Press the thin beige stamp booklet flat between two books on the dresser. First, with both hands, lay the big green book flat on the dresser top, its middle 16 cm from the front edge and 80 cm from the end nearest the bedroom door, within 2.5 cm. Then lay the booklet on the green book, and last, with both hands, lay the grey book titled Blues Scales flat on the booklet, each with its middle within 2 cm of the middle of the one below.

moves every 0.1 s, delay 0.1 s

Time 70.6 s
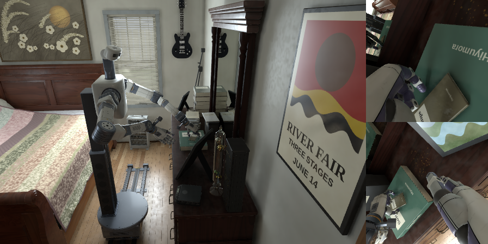C524 R467678616522517596559576472029t555604574i527643597m504653602r482645598l460623585e396630513 L521728682511595531407499536044t514494620i515413621m507456574r490460566l478461560e440657736

hold
L500501500t500497496i500505492
L500505500t500495492
L500508500t500495492i500504492
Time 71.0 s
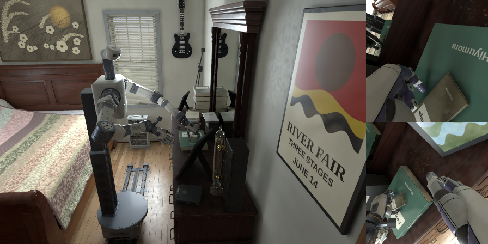C524 R467678616523517596559576472029t555604574i527643597m504653602r482645598l460623585e396630513 L521728682511595531407499536041t515492618i515417617m507456574r490460566l478461560e440657735

L500508500t500496493i501504493
L500507500t501495494i501505495
L501507500t502495495i501505496
L501506500t502498499i500499500
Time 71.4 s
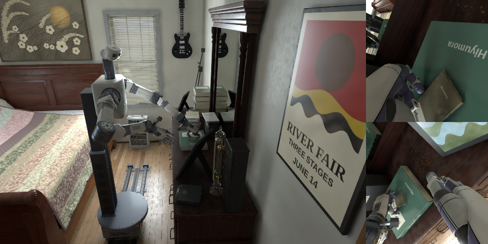C524 R467678616523517596559576472029t555604574i527643597m504653602r482645598l460623585e396630513 L521731682511595531407499536032t514486608i516422608m507456574r490460566l478461560e440658735

Lt501499502i500502500
Lt500497502i500504500m500500497r500500498l501500498
Lr500500497
Lt501496500i501505499m500500497l501500497
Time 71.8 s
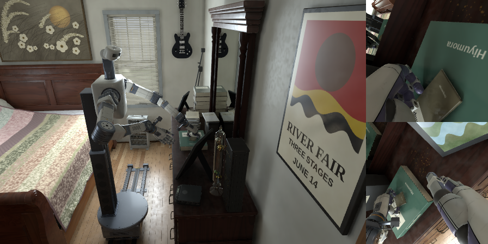C524 R467678616523517596559576472029t555604574i527643597m504653602r482645598l460623585e396630513 L521731682511595530407500536032t514486609i516422608m507456572r490460564l479461558e440658734

Lm500500497r500500497
Lm500500497r500500497l500500498
Lm500500497l500500498
L500504501r500499498l500499498
L500503501r500499499
L500502501m500500501r500499500
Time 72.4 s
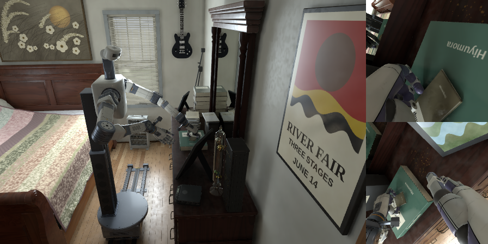C524 R467678616523517596559576472029t555604574i527643597m504653602r482645598l460623585e396630513 L521731682511595530407499536032t514486608i516422608m507456567r490459560l479460555e440658734

Ll500500501
L500501501
hold
L500500501
hold
L500500500
L500499500
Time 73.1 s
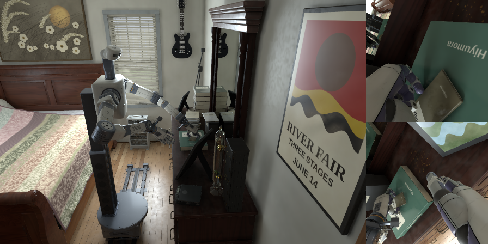C524 R467678616523517596559576472029t555604574i527643597m504653602r482645598l460623585e396630513 L521730682511595531407499536031t515486609i516422608m507456569r490459561l478460555e440658735

hold
hold
L501498500t501494499i501506498
L500497500
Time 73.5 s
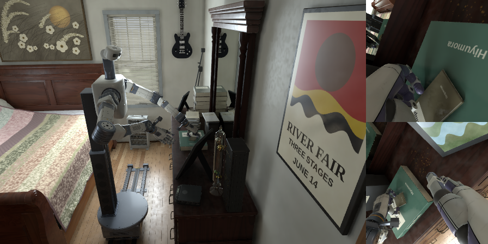C524 R467678616523517596559576472029t555604574i527643597m504653602r482645598l460623585e396630513 L521730682511595531407499536031t515486609i516422608m507456569r490459561l478460555e440658735

L500496500t501493499i501507498m500500498r500500499l500500499
L500496500
L501496500t500491498i501508498m500500497r500499498l500499498
hold
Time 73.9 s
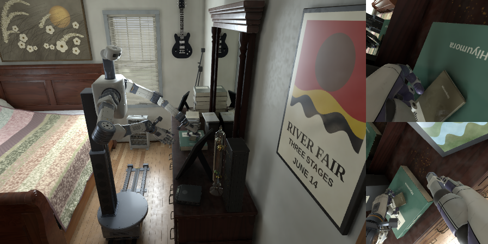C524 R467678616523517596559576472029t555604574i527643597m504653602r482645598l460623585e396630513 L521728682511595531407499536031t515486609i516423608m507456566r490459560l478460554e440658735

L500499500t500490498i501509498m500499498r500499498l501499498
Lt500489497i501510497m500499498r500499498
hold
L500500500500499500500t500490498i501509498m500500498r499499498l500500498
L499500500500496500500t500491498i501508498
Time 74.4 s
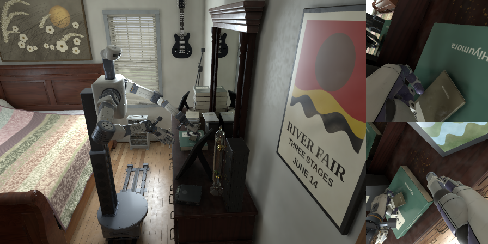C524 R467678616523517596559576472029t555604574i527643597m504653602r482645598l460623585e396630513 L521728682511595531406499535032t515486609i516423608m507455564r490457557l479459552e440657735

L498500499500492500500
L496500498500487500500t500492498i501507498
L495499498500484499500
L495499499500482499500
